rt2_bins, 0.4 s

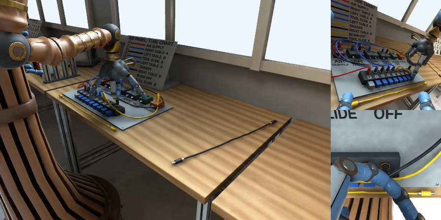R 312 -140 83, 1 0 -100, -69 -72 0, 0, tips 0 -7 162, 124 0 174, 0 7 162, -121 0 175. L 121 297 244, 84 -55 2, -19 -26 95, 195, tips 0 110 179, 110 0 179, 0 -109 179, -109 0 179. Camera -220 -1006 505, 63 64 -44, 72 -70 0

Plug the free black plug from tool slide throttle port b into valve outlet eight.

0 128 128 123 128 128 128 255 128 128 128 127 128 128 128 128 128 128 128 128 128 128 128 128 128 128 0 128 128 128 128 128 128 128 128 128 128 128 128
